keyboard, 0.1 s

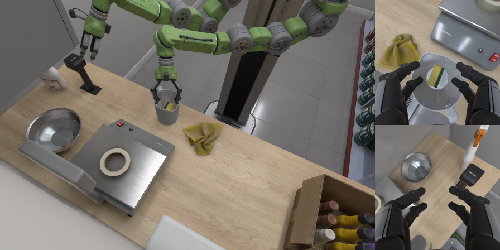R -368 595 708, -47 85 -26, -27 14 95, 46, tips 18 -31 146, 18 31 147, -18 31 147, -18 -31 146. L -51 750 602, 3 85 -53, -100 0 -4, 72, tips 19 45 146, 18 -44 147, -18 -39 147, -18 39 147. Camera 909, 4 84 53, 100 -5 0

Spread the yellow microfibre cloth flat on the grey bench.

L> r2 x1 thumb 0 -1 1 index 0 1 0 middle 0 2 0 ring 0 -1 0
